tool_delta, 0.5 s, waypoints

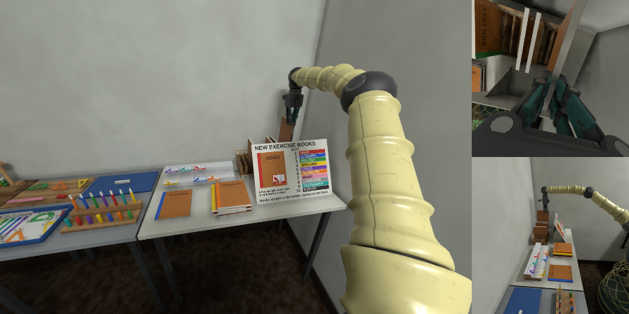R 313 272 935, 2 100 0, 98 -2 17, 11. Base. Head -29 28. Camera 607, 0 47 88, 100 0 0

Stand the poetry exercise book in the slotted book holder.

R502499506500500500489 B500500500
